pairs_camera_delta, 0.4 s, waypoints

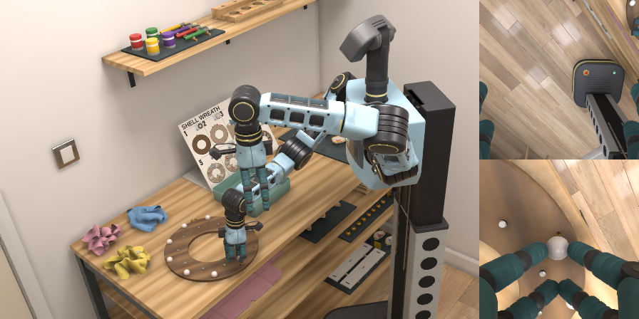R -17 319 1747, -2 87 50, 25 49 -84, 14, tips 19 -16 131, 19 14 131, -19 6 131, -19 -8 131. L 35 70 1247, 10 84 53, -9 -52 85, 112, tips 19 66 131, 19 -66 131, -19 -66 131, -19 66 131. Base. Camera 1242, -10 -84 -53

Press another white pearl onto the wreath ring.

R: position x=+1 y=+6 z=+3 grip=-14 thumb thumb_x=+0 thumb_y=+2 thumb_z=+0 index index_x=+0 index_y=-3 index_z=-1 middle middle_x=+0 middle_y=-2 middle_z=-1 ring ring_x=+0 ring_y=+2 ring_z=+0 | base forward=+0 left=+0 turn_left=+0.0
